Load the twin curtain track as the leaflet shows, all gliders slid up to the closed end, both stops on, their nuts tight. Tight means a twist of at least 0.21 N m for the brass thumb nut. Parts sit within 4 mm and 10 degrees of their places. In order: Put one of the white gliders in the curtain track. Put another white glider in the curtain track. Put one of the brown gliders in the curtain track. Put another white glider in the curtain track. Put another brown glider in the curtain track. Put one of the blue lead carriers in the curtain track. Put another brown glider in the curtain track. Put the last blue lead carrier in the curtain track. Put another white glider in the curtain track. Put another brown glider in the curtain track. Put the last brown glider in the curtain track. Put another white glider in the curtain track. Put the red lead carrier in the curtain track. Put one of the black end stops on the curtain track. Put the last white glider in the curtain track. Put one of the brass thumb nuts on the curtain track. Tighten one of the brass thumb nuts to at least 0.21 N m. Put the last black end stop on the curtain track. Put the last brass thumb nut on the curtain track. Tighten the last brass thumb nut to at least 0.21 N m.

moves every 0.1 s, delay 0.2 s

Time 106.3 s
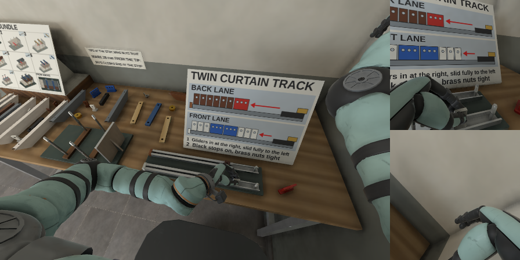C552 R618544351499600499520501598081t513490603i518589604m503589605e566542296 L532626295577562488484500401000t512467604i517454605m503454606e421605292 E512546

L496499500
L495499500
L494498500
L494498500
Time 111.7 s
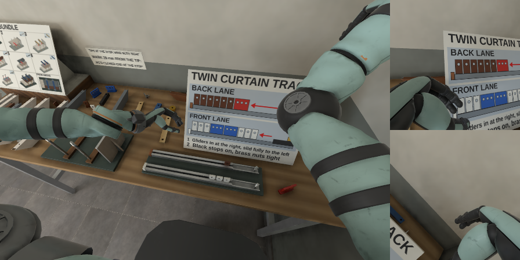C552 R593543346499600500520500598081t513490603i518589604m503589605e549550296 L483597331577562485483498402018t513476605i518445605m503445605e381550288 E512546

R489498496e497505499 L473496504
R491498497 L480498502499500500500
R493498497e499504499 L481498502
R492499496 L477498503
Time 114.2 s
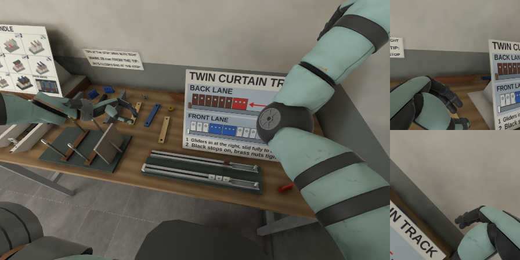C552 R577542342499600499520501598081t513490603i518589604m503589605e539555295 L447594338577561483481495402018t513476605i518445605m503445605e376524271 E512546

B500536437
B500539431
B500539430
B500537434
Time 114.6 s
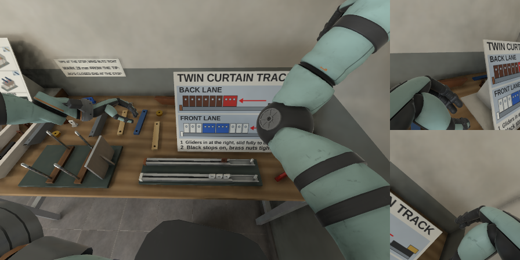C552 R577542342499600499520501598081t513490603i518589604m503589605e540555295 L448595338578561482481495402018t513476605i518445605m503445605e378524273 E512546

B500534440
B500528450
B500521464
B500512479
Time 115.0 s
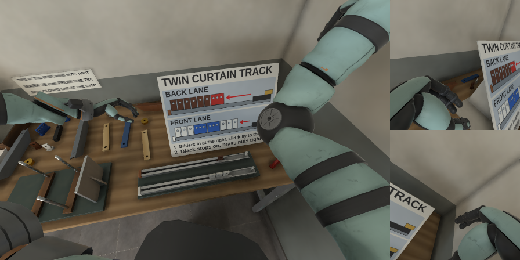C552 R578542342499600499520501598081t513490603i518589604m503589605e541555294 L448595338578561482481495402018t513476605i518445605m503445605e378524273 E512546

hold
hold
hold
hold
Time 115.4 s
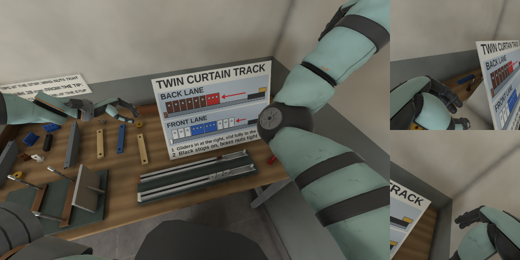C552 R578542342499600499520501598081t513490603i518589604m503589605e541555294 L448595338578561482481495402018t513476605i518445605m503445605e378524272 E512546

hold
hold
hold
hold
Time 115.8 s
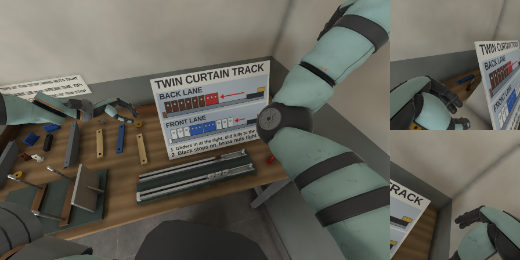C552 R577542342499600499520501598081t513490603i518589604m503589605e540555294 L448595338578561482481495402018t513476605i518445605m503445605e377524273 E512546

hold
hold
L500501509
L501506521
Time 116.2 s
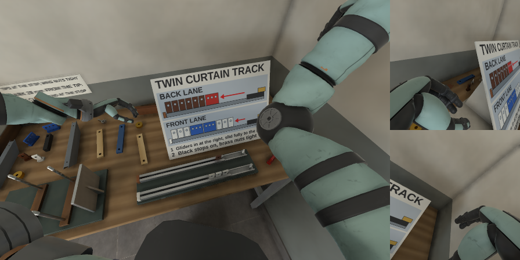C552 R577542342499600499520501598081t513490603i518589604m503589605e540555294 L448595338578561482481495402018t513476605i518445605m503445605e377524273 E512546

L502512533e513510533
L503515542
L504516545e520518538
L507516544
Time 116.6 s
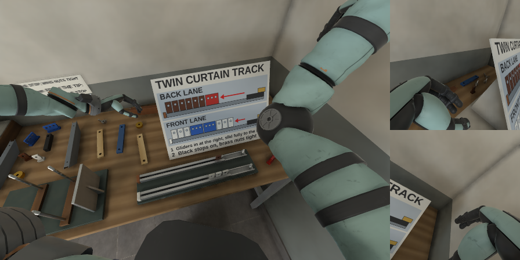C552 R578542342499600499520501598081t513490603i518589604m503589605e540556294 L448600352578560482481495402018t513476605i518445605m503445605e383528286 E512546

L515516539
L523515534
L532517527
L539517522
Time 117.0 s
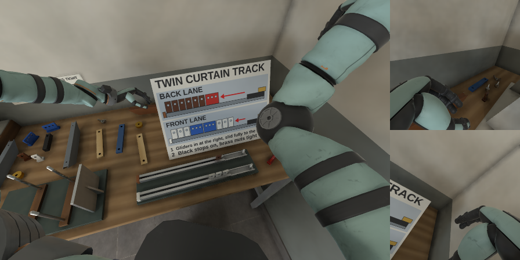C552 R577542342499600499520501598081t513490603i518589604m503589605e540555294 L453607368578560481480495402018t513476605i518445605m503445605e391533297 E512546

L541515518
L538511514
L523505507
L508500501
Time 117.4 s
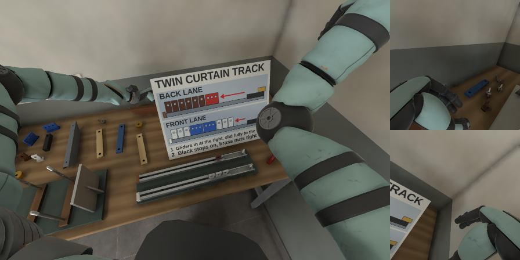C552 R577542342499600499520501598081t513490603i518589604m503589605e540555294 L469614377578560481481495402018t513476605i518445605m503445605e404542309 E512546

hold
hold
L516501503
L532505507
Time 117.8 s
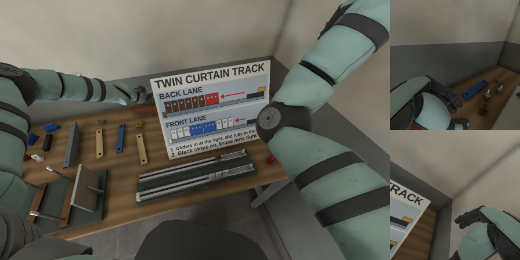C552 R577542342499600499520501598081t513490603i518589604m503589605e539555294 L473615379578561482481495402018t513476605i518445605m503445605e407544311 E512546

L535506508
L530506506
L518503502
hold
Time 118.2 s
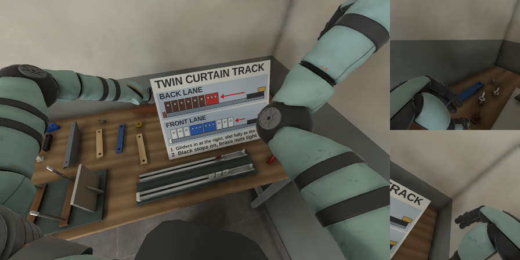C552 R577542342499600499520501598081t513490603i518589604m503589605e539555294 L484618382577561482481495402018t513476605i518445605m503445605e414547315 E512546

hold
hold
L512503502
L523507505
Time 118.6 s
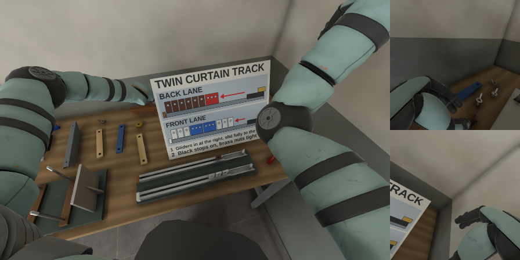C552 R577541342499600499520501598081t513490603i518589604m503589605e540555294 L487619382578561482481495402018t513476605i518445605m503445605e417549316 E512546

L522506504
L516503502
L508500500
hold
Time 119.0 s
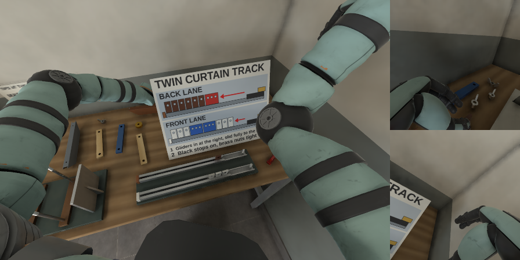C552 R577542342499600499520501598081t513490603i518589604m503589605e539555294 L495622384577561482481495402018t513476605i518445605m503445605e424553318 E512546

hold
hold
L501499498
L502500498
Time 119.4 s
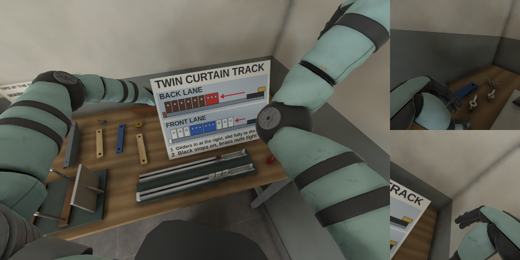C552 R577542342499600499520501598081t513490603i518589604m503589605e539555294 L496622385578561482481495402018t513476605i518445605m503445605e425553318 E512546

L502502498
L502503498500499501500
L503503498
L503503498500499500500
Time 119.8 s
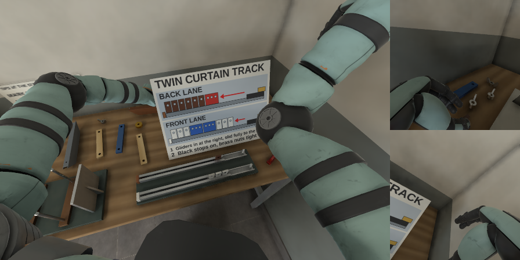C552 R577542342499600499520501598081t513490603i518589604m503589605e539555294 L496623385577561483482495402018t513476605i518445605m503445605e425554318 E512546

L503503498
L503503499
L503503499
L503503498
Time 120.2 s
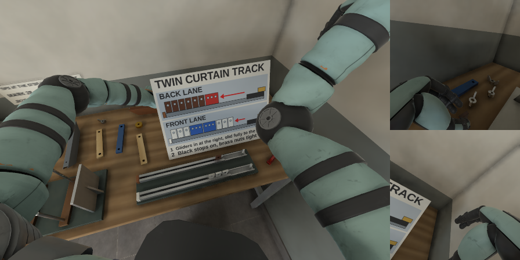C552 R577542342499600499520501598081t513490603i518589604m503589605e539555294 L498625384578561483483495402018t513476605i518445605m503445605e426555318 E512546

L503503498
L503503498
L503503499
L502503499
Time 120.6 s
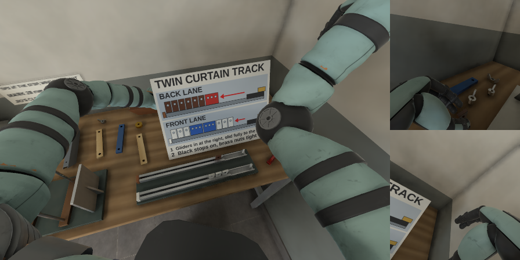C552 R577542342499600499520501598081t513490603i518589604m503589605e539555294 L499628384577561483483495402018t513476605i518445605m503445605e427558318 E512546

L502502498
hold
hold
Lt500499500i500501500m500501500
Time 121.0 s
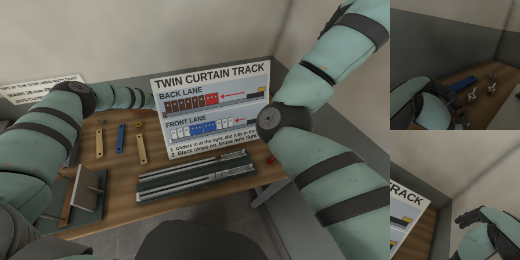C552 R577542342499600499520501598081t513490603i518589604m503589605e539555294 L499629385577561483483495402018t513476605i518445605m503445605e428559318 E512546

Lt500495500i500505500m500505500
hold
Lt500495500i500505500m500505500
Lt500495500i500505500m500505500
Lt500495500i500505500m500505500
Lt500495500i500506500m500505500
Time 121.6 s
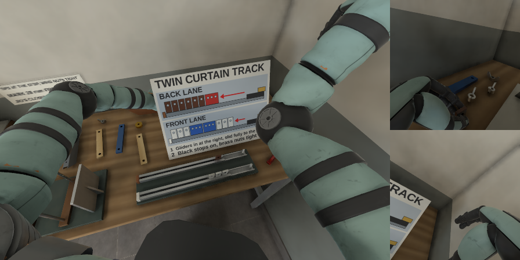C552 R577542342499600499520501598081t513490603i518589604m503589605e539555294 L499629385577561483483495402008t513471605i518450605m503450605e428559318 E512546

Lt500498500i500506500m500505500
Lt500496498i499503498m500501499
Lt501491496i499504497m501501498
Lt501488495i499504497m501502498
